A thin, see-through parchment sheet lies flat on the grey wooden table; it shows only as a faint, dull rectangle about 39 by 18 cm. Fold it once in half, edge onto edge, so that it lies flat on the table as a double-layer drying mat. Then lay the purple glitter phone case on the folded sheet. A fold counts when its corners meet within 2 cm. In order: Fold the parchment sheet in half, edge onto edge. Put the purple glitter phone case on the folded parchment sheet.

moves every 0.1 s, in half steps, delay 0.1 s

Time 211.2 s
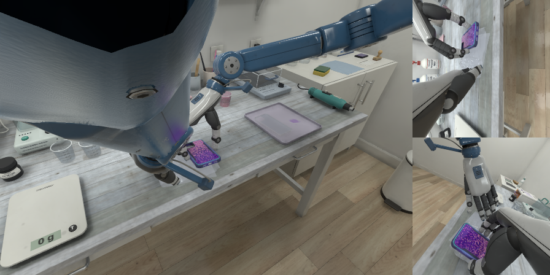C537 R500612388509598481409500458080t521515677i529616678m506616678r483613673l460613655e627531437 L461613338448581473493465407042t579352605i537296637m506282644r475294638l443325621e505475248

hold
hold
Li504504504
hold
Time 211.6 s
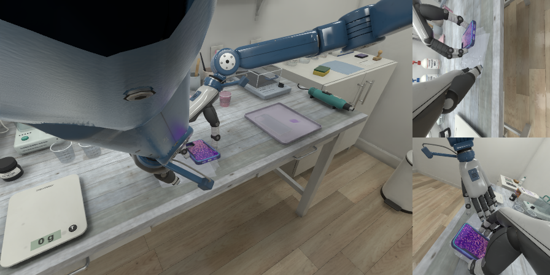C537 R500611388511596476409500457080t521515677i529616678m506616678r483613673l460613655e626531436 L461613338448581473493465407041t579352605i537297638m506282644r475294638l443325621e505475248

hold
R499496497509502503500
R496494494516504508500
R495492490522504510500 Li504503504
R496494486524504510500
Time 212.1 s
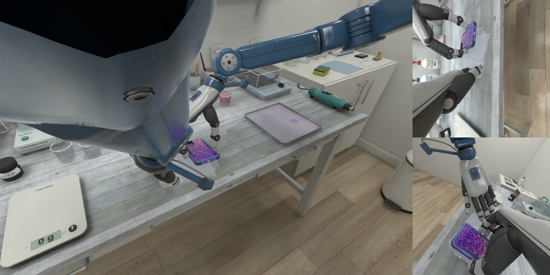C537 R499610388509598481409500459080t521515677i529616678m506616678r483613673l460613655e626530437 L461613338448581473493465407041t579352605i538297638m506282644r475294638l443325621e505475248

R494494485525502513500
R497496484525500513500e494502498
R499500483524500510500 Li505503503
R499502483524500510500
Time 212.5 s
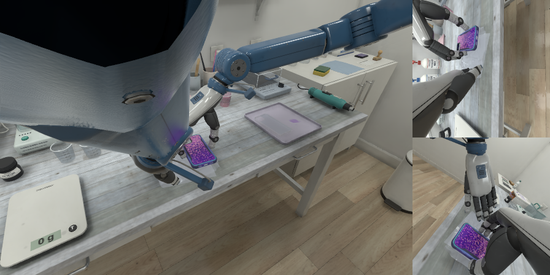C537 R498610387501600498408500461080t521515677i529616678m506616678r483613673l460613655e627530437 L461613338448581473493465407042t579352605i538297638m506282644r475294638l443325621e505475248

R508506482524498510500
R515510480524498510500 L504506495
R518512483522500510500 Li504503502
R517512487519500506500
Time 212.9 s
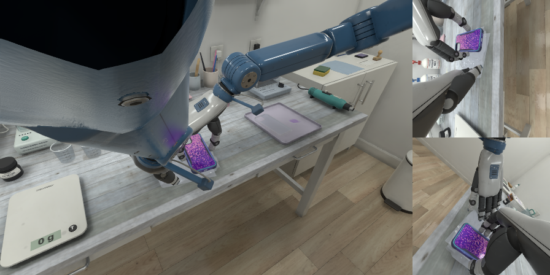C537 R499611385493599515408500461080t521515677i529616678m506616678r483613673l460613655e628533436 L461613338449582474493465406041t579352605i538297638m506282644r475294638l443325621e505475248

Li504502502
R504500495504498501500 Li504504504
hold
Li504503504
